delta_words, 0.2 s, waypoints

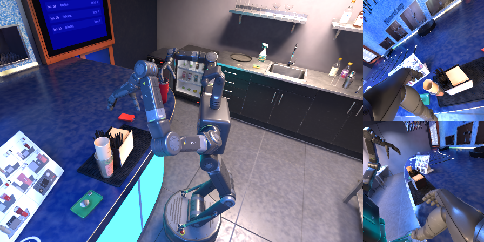R -46 651 1399, 40 64 -66, -86 1 -51, 81, tips 15 -1 125, 21 95 125, 3 95 126, -13 95 122, -28 95 107. L -217 528 804, 0 100 0, 100 0 -9, 96, tips 15 12 123, 21 -106 124, 4 -106 125, -13 -107 122, -28 -104 102. Base. Camera 948, 4 59 81, 100 -7 0

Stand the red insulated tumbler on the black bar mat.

R up 2 near 7 tipleft 1 close 1t500500500i500500500m500500500r500500500l500502500 L left 1 down 2 near 8 tipaway 0t500500500 B488478466
